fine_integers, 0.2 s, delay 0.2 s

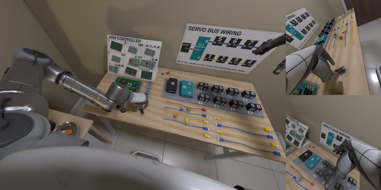R 584 -367 389, -5 29 -95, 99 17 0, 104, tips 9 -10 133, 25 112 135, 6 113 135, -11 113 131. L 432 105 51, 1 -2 -100, -53 84 -3, 15, tips 15 -29 134, 16 -73 136, 7 -47 80, -11 -43 71. Base. Head 14 54. Camera 125 17 643, 56 14 -82, 25 -97 0
58381,-36674,38911,-18642,-22186,-2839,10370,877,-990,13310,2487,11225,13492,649,11268,13534,-1136,11308,13134,43163,10474,5101,-8731,30098,-433,1512,1496,-2881,13433,1639,-7331,13579,664,-4695,8006,-1121,-4339,7087,0,0,0,2504,9500

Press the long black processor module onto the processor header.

58398,-36661,38903,-18645,-22187,-2827,10370,878,-985,13311,2491,11221,13493,655,11266,13535,-1140,11305,13136,43076,10108,1602,-8661,30077,-500,1514,1525,-2872,13437,1593,-7323,13575,652,-4713,8031,-1121,-4324,7027,-1,11,1,2520,9487
